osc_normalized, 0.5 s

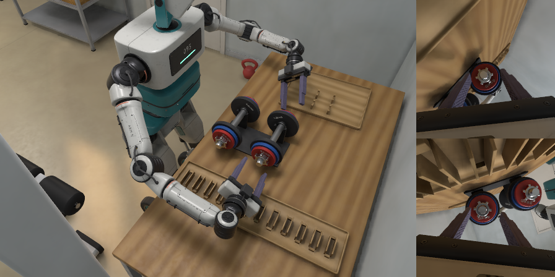R 535 -204 98, -12 96 -24, -89 0 45, 75. L 530 159 100, 36 -84 -40, 74 0 67, 75. Base. Camera 737 -811 988, -35 55 -76, 86 52 -1

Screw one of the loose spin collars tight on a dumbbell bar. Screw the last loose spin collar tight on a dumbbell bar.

[-0.280, -0.286, 0.346, -0.347, -0.003, 0.007, -0.16, -0.274, 0.281, 0.358, 0.217, 0.007, -0.001, -0.18, 0.000, 0.000, 0.000]
